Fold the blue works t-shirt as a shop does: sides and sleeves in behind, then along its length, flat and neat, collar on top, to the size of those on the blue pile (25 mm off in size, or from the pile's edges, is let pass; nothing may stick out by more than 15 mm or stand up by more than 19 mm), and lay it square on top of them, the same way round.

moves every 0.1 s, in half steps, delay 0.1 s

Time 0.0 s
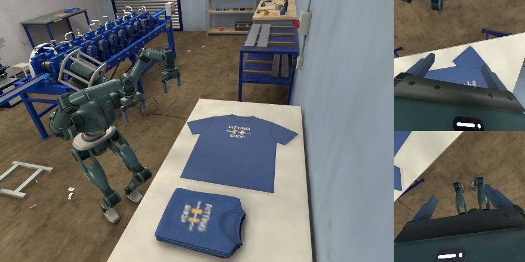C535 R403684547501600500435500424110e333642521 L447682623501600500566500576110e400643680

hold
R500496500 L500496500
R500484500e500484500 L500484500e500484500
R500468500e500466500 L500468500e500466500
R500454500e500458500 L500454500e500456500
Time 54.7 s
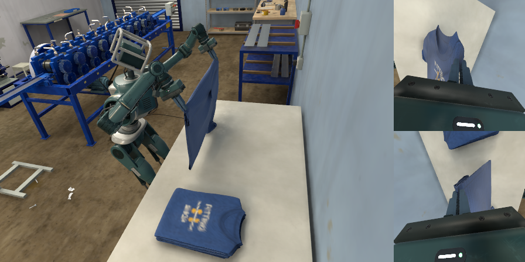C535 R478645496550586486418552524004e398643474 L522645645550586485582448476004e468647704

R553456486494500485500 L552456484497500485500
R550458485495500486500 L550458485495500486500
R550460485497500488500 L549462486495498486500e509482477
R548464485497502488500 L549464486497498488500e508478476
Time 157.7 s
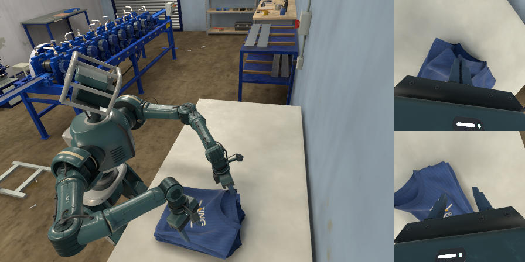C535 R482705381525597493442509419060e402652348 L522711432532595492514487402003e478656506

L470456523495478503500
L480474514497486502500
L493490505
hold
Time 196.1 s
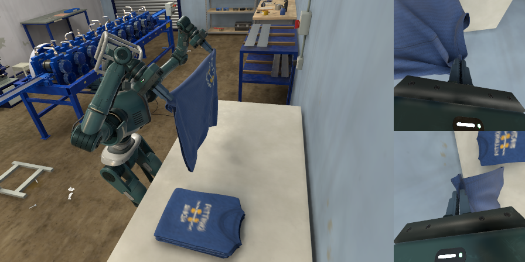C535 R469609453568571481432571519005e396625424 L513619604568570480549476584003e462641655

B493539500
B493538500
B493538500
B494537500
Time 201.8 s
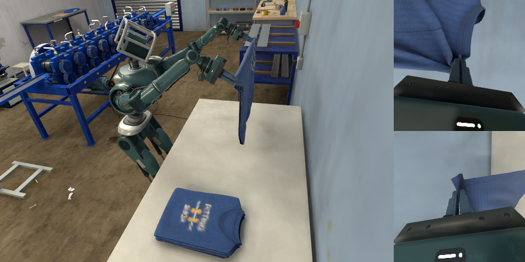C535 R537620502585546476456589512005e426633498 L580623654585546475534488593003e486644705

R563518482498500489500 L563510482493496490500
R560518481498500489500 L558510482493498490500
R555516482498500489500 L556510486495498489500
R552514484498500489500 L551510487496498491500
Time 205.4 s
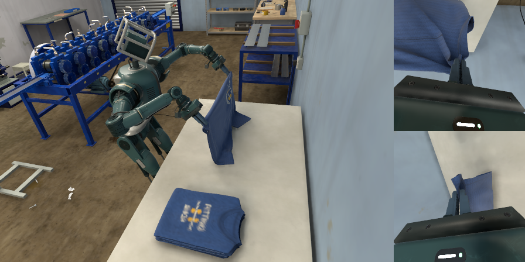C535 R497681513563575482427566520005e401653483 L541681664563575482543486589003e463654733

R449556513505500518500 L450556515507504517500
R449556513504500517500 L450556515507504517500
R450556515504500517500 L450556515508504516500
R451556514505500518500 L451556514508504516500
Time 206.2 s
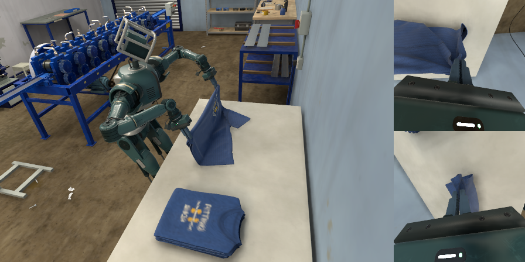C535 R475706519542590488413543524005e392659481 L519706671542590488552487585003e454660738

R455552512503500515500 L455554512507506514500
R456552510503500515500 L457552512506506513500
R459552511505500514500 L457552512506506513500
R459550514505500514500 L457550512506506513500
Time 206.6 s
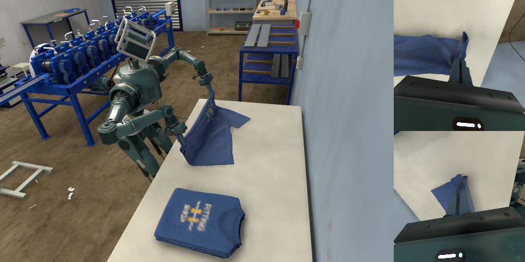C535 R466718521532594491409533525005e389662481 L509718673532594490557489582003e450662740

R459550511503500512500 L460550513506506513500
R461548510503500512500 L463548513505504511500
R462546511503500512500 L462546511504504509500
R463544510502500511500 L461546510504506509500
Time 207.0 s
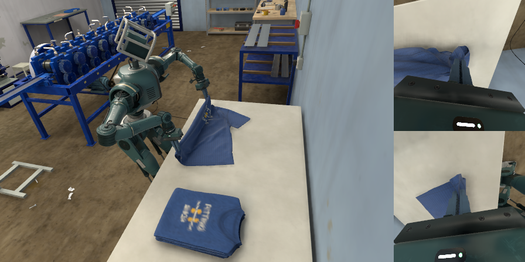C535 R457729524523597494406523526005e386664481 L501729676523597493561491579003e448663741

R465542509502500511500e499500498 L465544509504508509500
R468540510504500509500 L468542510504506509500
R470538509504500509500 L471540510504506509500
R470538509502500511500 L470538509504506509500
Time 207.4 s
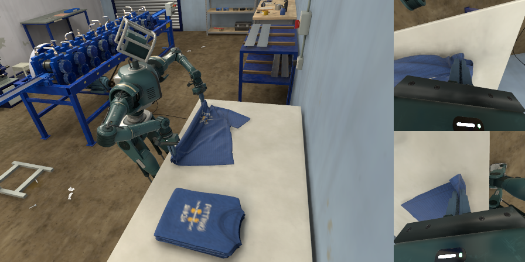C535 R449738526515599496405516527005e385665481 L493739678516599495565493575003e446664742

R473536506502500511500 L472536509504508509500
R476534507503500508500 L474534508504508509500
R476530507503500508500 L477530506503506508500
R477528506503500508500 L477528506503506508500
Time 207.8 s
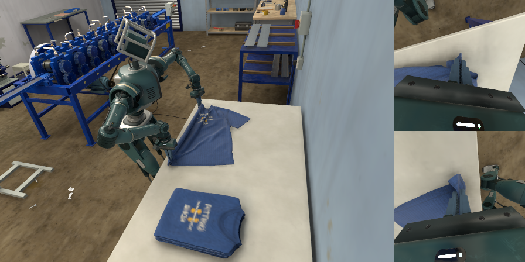C535 R443746528509600498404509527005e386667481 L487747680509600497570496572003e446665741

R485522506502500506500 L483522504502506506500
R492510503
hold
hold
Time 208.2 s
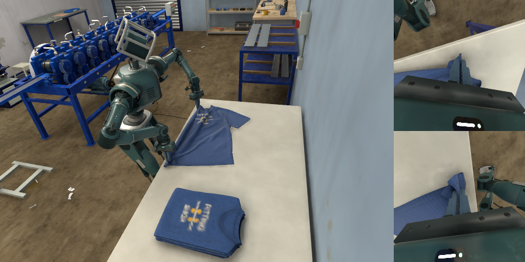C535 R441750529505600499404506527005e386668481 L484750680505600498572497569003e447666741

hold
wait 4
R500500500500500500510 L500500500500500500512
hold
hold
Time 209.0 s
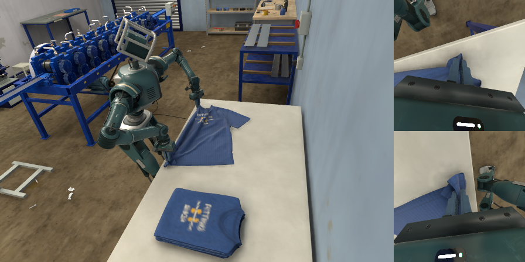C535 R441749529506600499404506527012e386668481 L485750680506600498572497569010e447666741

hold
R500500500500500500516 L500500500500500500515
hold
hold
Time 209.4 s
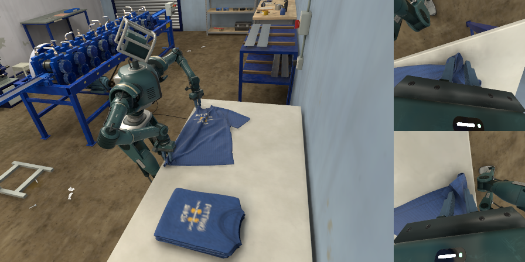C535 R441749529505600499404506527028e386668481 L485750680506600498572497569028e447666741

hold
R500500500500500500504 L500500500500500500505
hold
R500498500 L500498500
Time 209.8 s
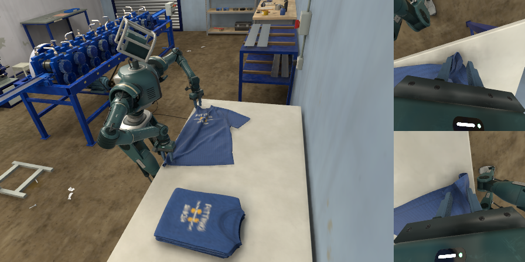C535 R441749529505600499404506527035e386668481 L485750680506600498572497569035e447666741

R500492500 L500490500
R500482500 L500478500500498500500
R500478500 L503470501
R500476500500500500503 L503470501500496500504
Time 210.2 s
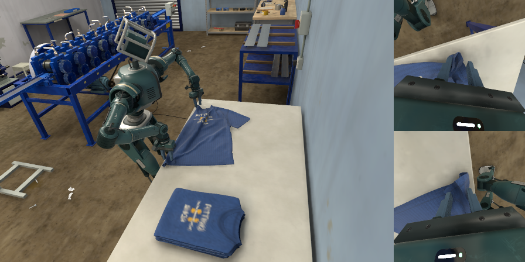C535 R441747528506600499404506527035e385667481 L485747680506600498571497570035e446665742

R502474499 L503470501500496500500
R502474499 L502468499498496501500
R503474501 L503470498498494501500
R504474499 L504474499500492500500
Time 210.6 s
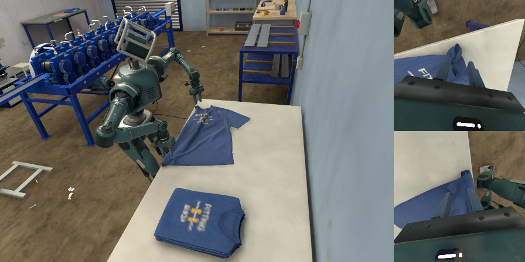C535 R441741528506600499404506527038e384666481 L485740680505600497569498572039e444664742

R504476499 L504478499500492500500
R503480498500500500504 L504482499500490500504
R506482498 L506484498500488500500
R509484499 L508486497498486501506
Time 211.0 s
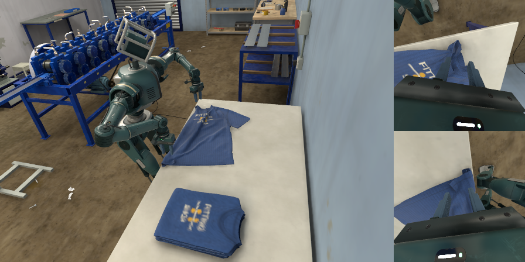C535 R442736528506600499404506527042e383665481 L486735680506600498564498577042e443664743

R513484498 L511486498498482501500
R517484500501498502503 L512484499500478500500
R522484500 L513484498500474500500
R525484498498498501500 L513486498498472501504
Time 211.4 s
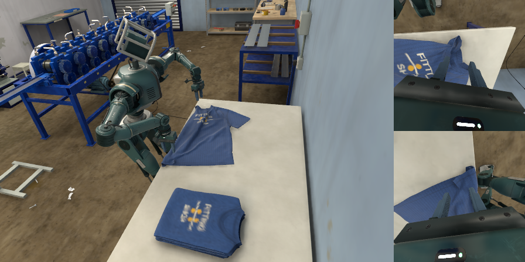C535 R445732528505600499404505526045e385664481 L488732680506600498552499586045e444664742

R529486497 L515488497498470501500
R533486499500498500505 L515488497498468501500
R535486498500496500500 L515488497498466501500
R538486499e533490499 L517488496497466499503
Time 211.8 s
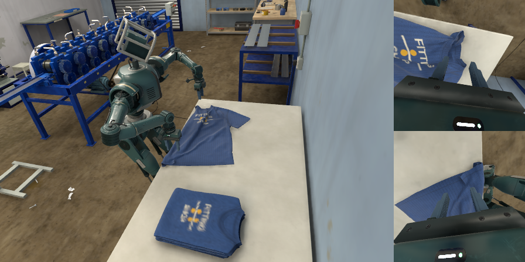C535 R452729528505600499403505525050e391664481 L492729679505600498530500595049e447664741

R540488499500496500500e534490501 L517490496497464499500
R543490500500496500503e535492505 L518492498498462501500
R543490500500496500500 L519492496498462501500
R542490498 L519492496498464501500
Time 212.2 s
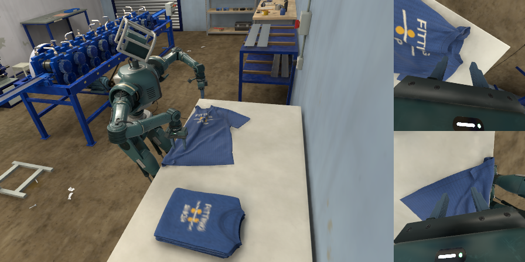C535 R461727527505600499403505522053e399662482 L495727678505600498502502600052e449663740

R542492498499496498500 L517494496498464501500
R540496499 L517496496497464499503
R538498499500496500500 L518498495497466499500
R536498500500496500503 L518500495498468501500
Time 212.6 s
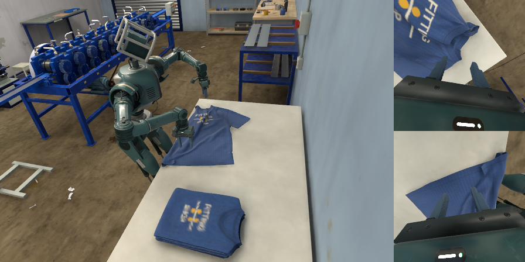C535 R470725527505600498402505519053e406661483 L499725678506600498474503597055e452663739

R535498498 L517500496498468501500
R533500499500498500500 L517500496498468501500
R532500500500496500500 L517500496498468501500
R532500500500496500500 L515500494498470501503
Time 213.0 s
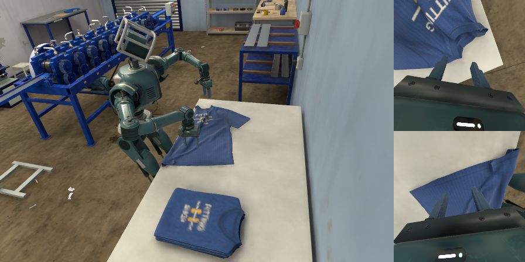C535 R478725527505600498402505517056e413661485 L503725677505600498451504587055e456663737

R533500499500496500500 L515502494498470501500
R532502500500496500503 L515502494498470501500
R532502500e524494510 L517502496498472501500
R532502500500498500500 L517502496498472501500
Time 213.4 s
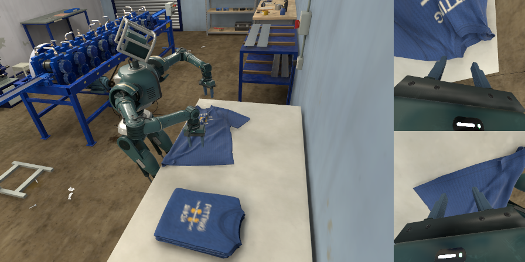C535 R485725527504600499401504514059e419662487 L507726676504600498432504574058e459663736

R532502500501496502500 L515502494498472501500
R529504500501496502500 L515502494498472501500
R527502501 L517504496500474500500
R527502501500496500500 L515504497501474502500
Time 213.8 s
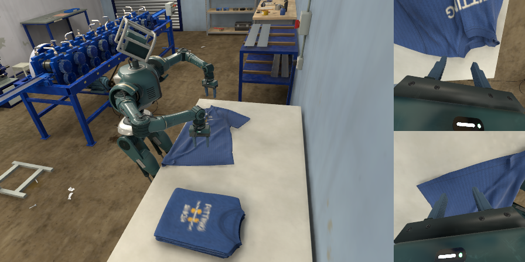C535 R491726527503600499401503512059e424661490 L510726674504600498418504557058e462663734

R527504501 L514504495499474503500
R527506501501496502500 L515504494498476501500
R526504499 L514504495500476500500
R524504500500498500500 L514506495501478502503
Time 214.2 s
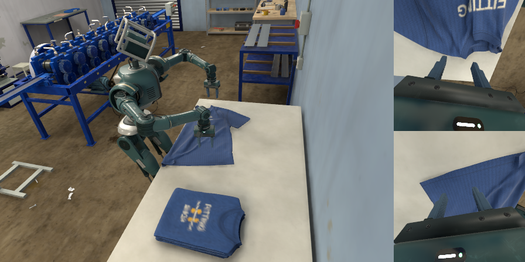C535 R497727527502600500400502509059e429662493 L514727674503600499409503540058e465664732

R523506501500496500500 L514506495499478503500
R523506501e511502505 L512506497498478501500e514468488
R523506501501498502500e521500513 L512506497500480500500
R520508501499498503500 L513504498500482500500
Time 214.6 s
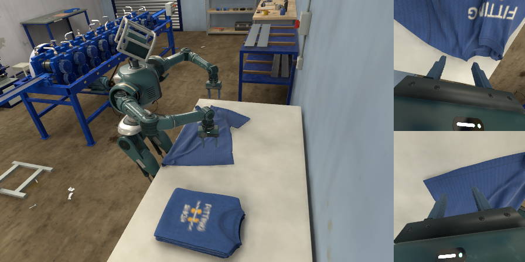C535 R502728528502600500400502507059e433663495 L516728673502600499403502524061e468662730

R517506500 L509508499499484503500
R517504500500498500500 L511506498500484500500
R517506500500496500500 L509504496500484500500
R514506500 L508504497501486502500
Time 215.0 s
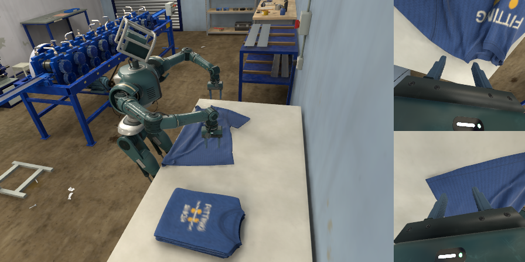C535 R506729528501600500400501505059e437663498 L519730672501600499401501512061e470661728

R507504500
L502502499500498500500
R500500500
L500500500
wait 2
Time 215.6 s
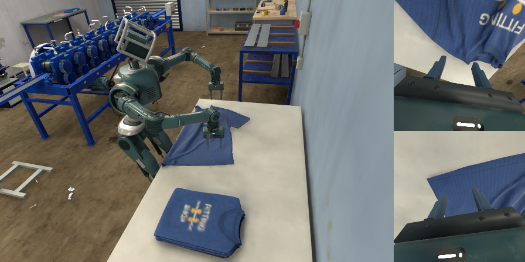C535 R508730528501600500400501505059e439663500 L520730672500600500400500507061e471661727

hold
L501498502
hold
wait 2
R500510500 L502510499
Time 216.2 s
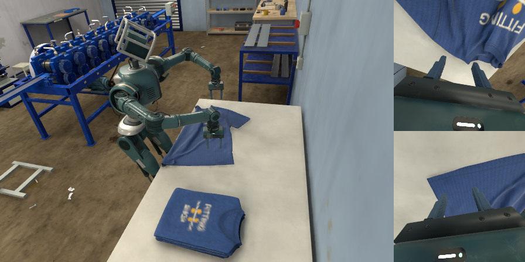C535 R508730528501600500400501505059e439663500 L520730672500600499400500507061e471661727

R499520498 L502520499500502500500
R499528498 L504528499
R498530497 L507530500
R498534497 L507534500e510504493
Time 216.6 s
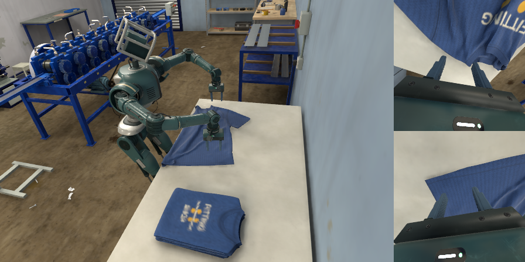C535 R508734527500600500400501505059e439665500 L521735672500600499400500507061e472662726

R498538497 L506536498500502500500e510502490
R499540498 L508536497
R499540498 L507538500500502500500
R498538497 L507540500
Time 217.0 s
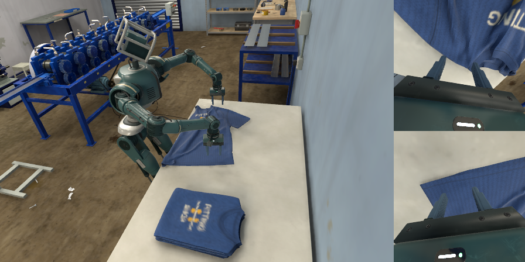C535 R507743527500600500400500505059e439669500 L522743671500600499400500508061e474663724

R498538497 L506538498500502500500
R499536498 L506534498
R499532498 L504530499499502498500
R499526498 L506526501
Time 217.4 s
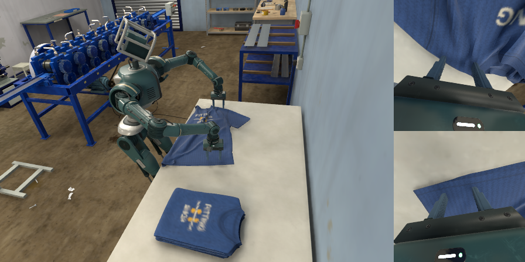C535 R507751526500600500400500505059e439673501 L524751671500600499400500510061e476666722

R499522498 L504522499500502500497
R499514498 L504512499500500500509
hold
hold
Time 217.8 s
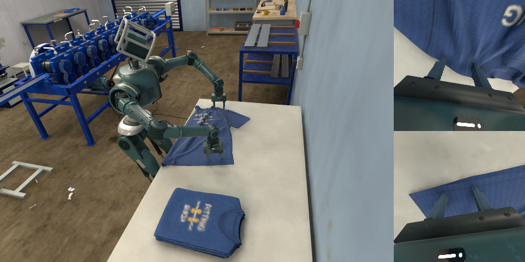C535 R507755526501600500400501504059e439675502 L525754671500600499401500510060e477668720

L498506501
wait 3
R500504500501500502494 L498506501502500499492
hold
R500504500500500500490
hold
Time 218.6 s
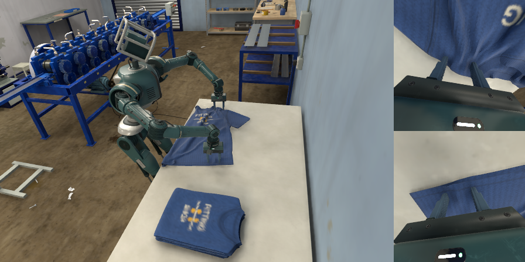C535 R507755526500600500400500504053e440675502 L524754671500600499401500510052e477668720

R500504500500500500509
hold
hold
L501506502500500500503
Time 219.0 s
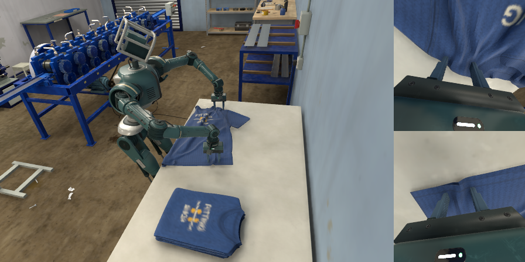C535 R507755526501600500400501504054e439675502 L524754671500600499401500510052e477668720

R500504500498500501493 L501506502500500500496
L500506500
hold
hold
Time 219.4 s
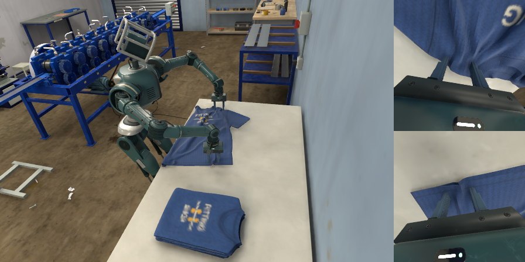C535 R507755526501600499400501504047e440675502 L524754671500600499401500510048e477668720

R500504500501500502495 L500506500500500500493
hold
hold
hold
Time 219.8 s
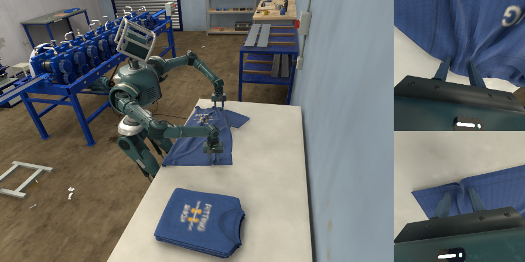C535 R507755526500600500400500504042e440675502 L524754671500600499401500510042e477668720

R500504500500500500494 L501506502502500499495
hold
hold
hold
R500504500500500500494 L498506501500500500494
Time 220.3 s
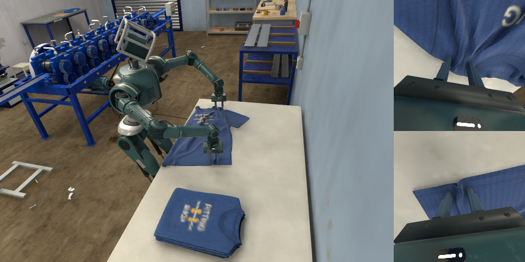C535 R507755526500600500400500504037e440675502 L524754671500600499401500510037e477668720

hold
hold
hold
R500504500500502500495 L501506502500500500494
hold
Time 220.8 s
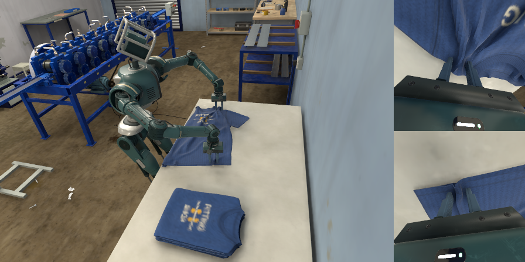C535 R507755526501600500400501504031e439675502 L524754671500600499401500510031e477668720

hold
L498506501502500499500
R500504500501500502494 L498506501502500499495
hold
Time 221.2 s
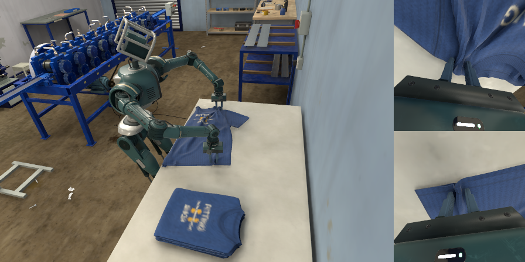C535 R507755526501600500400501505026e439675502 L524754671500600499401500510025e477668720

L501506502
hold
hold
R500504500498500501494 L499506503500500500493
hold
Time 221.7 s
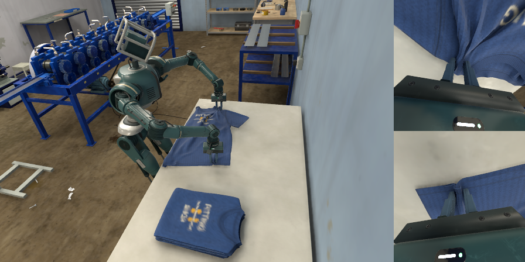C535 R507755526500600500400500505021e439675502 L524754671500600499401500510021e477668720

hold
hold
R500504500500498500494 L500506500500500500495
hold
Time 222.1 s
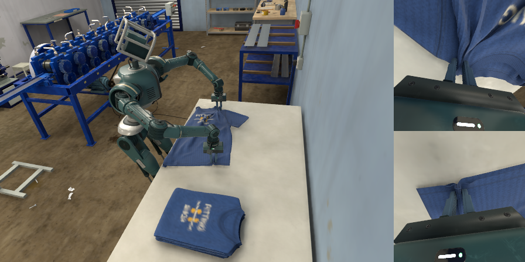C535 R507755526500600500400500505011e440675502 L524754671500600499401500510011e477668721

hold
R500504500500502500497 L499506503502500499497
L499506503503500501497
R500504500500500500503 L498506501501500502500
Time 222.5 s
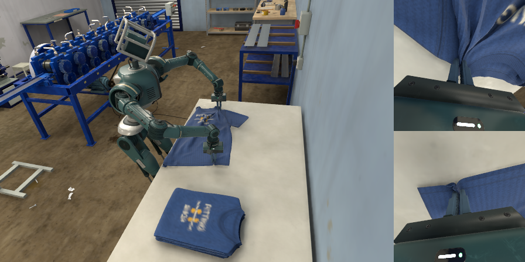C535 R507755526501600500400501505005e439675502 L524754671501600499401501510006e477668721

hold
hold
R500504500501500502495
hold
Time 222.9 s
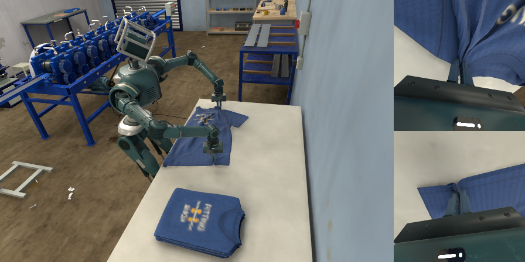C535 R507755526501600500400501505006e439675502 L524754671500600499401500510006e477668720

hold
hold
hold
hold
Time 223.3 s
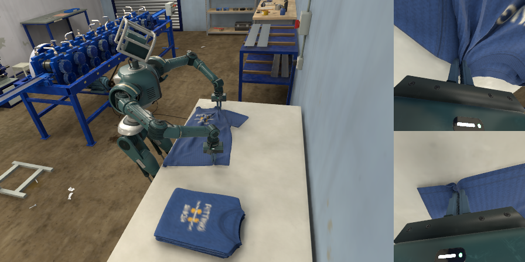C535 R507755526500600500400500505004e440675502 L524754671500600499401501510006e477668720

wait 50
R500488500 L500490500
R499472498 L501474502
R499460498499502498500 L501462502499500498500
R497456499 L500456500
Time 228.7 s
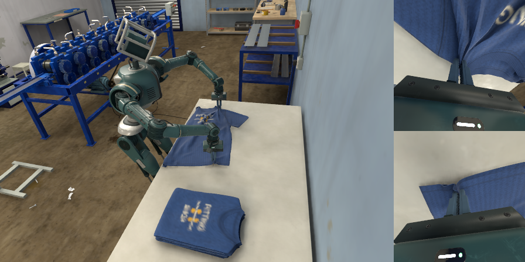C535 R506751526500600500400500505004e439674501 L525750671500600499401500511006e477667721

R497454499499502498500 L502454499501502497500
R498452497 L502452499
R496450498499502498500 L502448499499500498500
R496448498501502497500 L502446499499500498500
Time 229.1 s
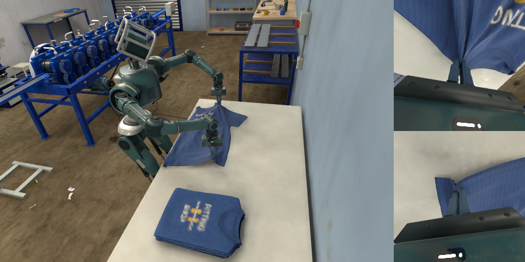C535 R506740525502600499400502506004e437669499 L525740671502600499401502512006e475664723

R493448497501502497500 L502446499499502498500e492480506
R493446497501502497500 L502446499501502497500e491480508
R495444496498502497500 L502444499499502496500e490484510
R495444496498504497500 L503444498498502494500e492484506
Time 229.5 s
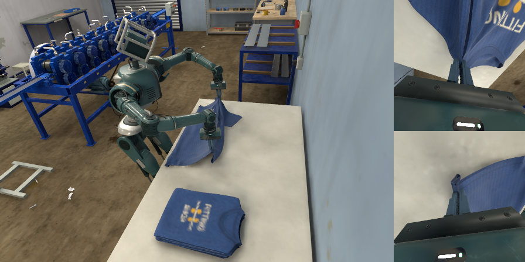C535 R504728525504600499400504508004e434664496 L525728671504600498401505512006e473660725

R492442496498504494500e483470490 L503442498498502494500
R492442496497502492500 L502440496498502494500
R492440496497502492500 L501440494497502492500
R491442494499504491500 L501440494499502491500
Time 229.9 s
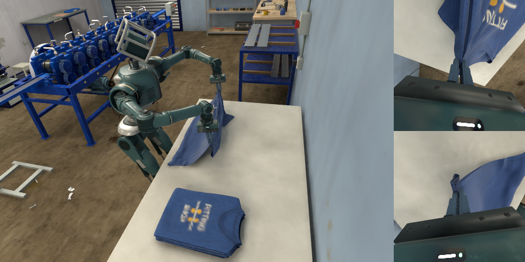C535 R503716524509600497401509510004e430658494 L525715670509599497401510514006e470657727

R491440494498504489500 L501440494498502489500
R491438494498504489500 L503440493498502489500
R491438494498504489500 L503438493498504489500
R490438492497504488500 L502438492497504488500
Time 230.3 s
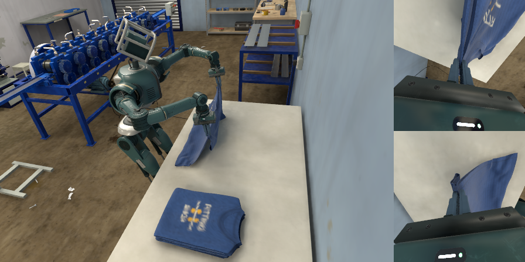C535 R501702523517598496402517513004e425653491 L526701669517598495403518516006e468654728

R490438492497502488500 L502438492497502488500
R489438495497502488500 L500438493497502488500
R491438494497504488500 L502438492497504488500
R490438492498504487500 L502436492497502485500e494482502
